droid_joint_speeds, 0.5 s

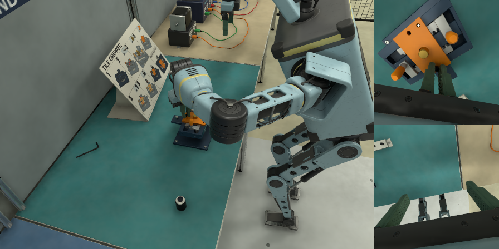R joints 139 36 -81 111 -65 103 -101, 410 -139 256, 0 0 -100, 0 -100 0, 110. L joints 131 54 -103 109 97 -86 6, 487 276 90, 1 0 -100, 74 67 1, 9. Torso joints 399. Base. Camera 176 1073 880, 26 -66 -70, -95 -30 -7

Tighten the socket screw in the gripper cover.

[-0.05, 0.00, 0.00, 0.01, -0.03, -0.01, 0.00, 0.00, -0.12, 0.00, 0.09, -0.03, -0.03, -0.03, -2.11, 1.00, 0.010, 0.000, 0.000, 0.000]
